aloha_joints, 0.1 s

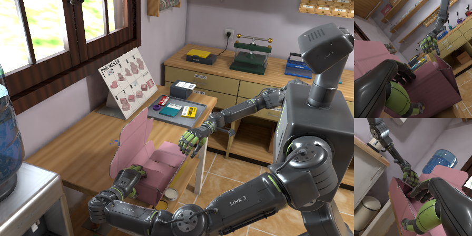R joints 19 60 -48 109 150 -25 -101, 407 -118 895, 29 63 -72, 29 66 69, 50, tips 15 14 125, 21 79 125, 4 80 125, -12 80 122, -27 82 109. L joints 57 28 -62 42 -38 83 76, 534 117 892, -5 -65 -75, 9 75 -66, 55, tips 15 -12 124, 21 -81 126, 4 -83 125, -13 -82 122, -27 -84 110. Torso joints 438. Base. Camera 219 821 1644, 22 -83 -52, -96 -29 5
[1.002, 0.490, -1.077, 0.733, -0.666, 1.449, 1.332, 0.57, 0.015, -0.012, 0.124, 0.021, -0.081, 0.126, 0.004, -0.083, 0.125, -0.013, -0.082, 0.122, -0.027, -0.084, 0.110, 0.335, 1.050, -0.841, 1.900, 2.612, -0.444, -1.760, 0.52, 0.015, 0.014, 0.125, 0.021, 0.079, 0.125, 0.004, 0.080, 0.125, -0.012, 0.080, 0.122, -0.027, 0.082, 0.109, 0.438, 0.000, 0.000, 0.000]

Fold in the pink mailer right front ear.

[0.999, 0.484, -1.096, 0.726, -0.692, 1.435, 1.335, 0.42, 0.015, -0.012, 0.124, 0.021, -0.082, 0.126, 0.004, -0.067, 0.124, -0.012, -0.082, 0.122, -0.027, -0.084, 0.110, 0.340, 1.048, -0.844, 1.894, 2.610, -0.447, -1.757, 0.52, 0.015, 0.015, 0.124, 0.021, 0.079, 0.125, 0.004, 0.080, 0.126, -0.012, 0.080, 0.122, -0.028, 0.082, 0.109, 0.437, 0.000, 0.000, 0.000]
